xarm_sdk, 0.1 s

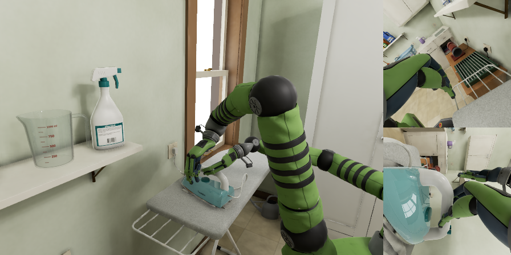R 521 391 1013, 36 79 -50, -85 50 19, 25, tips 16 19 148, 25 59 145, 6 59 145. L 337 489 1073, -10 9 -99, 63 -76 -14, 9, tips 17 -23 147, 15 -62 144, 6 -34 84. Camera -413 670 1487, 94 -21 -27, -21 -98 1
right.set_servo_cartesian([520.7, 390.6, 1013.4, 159.6, 57.9, -138.0])
right.set_gripper_position(183)
right.move_thumb(16.2, 19.1, 148.1)
right.move_index(24.5, 59.5, 144.7)
right.move_middle(6.2, 59.5, 145.2)
left.set_servo_cartesian([337.3, 488.6, 1072.7, -172.2, 1.2, 39.7])
left.set_gripper_position(68)
left.move_thumb(16.6, -23.3, 146.6)
left.move_index(14.9, -61.8, 143.6)
left.move_middle(6.2, -33.7, 83.9)

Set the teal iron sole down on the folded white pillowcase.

right.set_servo_cartesian([519.3, 389.7, 1009.8, 160.0, 58.4, -137.6])
right.set_gripper_position(73)
right.move_thumb(15.6, 43.9, 146.8)
right.move_index(20.3, 37.6, 134.5)
right.move_middle(5.9, 47.4, 139.9)
left.set_servo_cartesian([337.2, 488.7, 1072.8, -172.2, 1.2, 39.7])
left.move_thumb(15.7, -19.3, 145.5)
left.move_index(14.7, -61.5, 143.5)
left.move_middle(6.3, -33.7, 83.8)
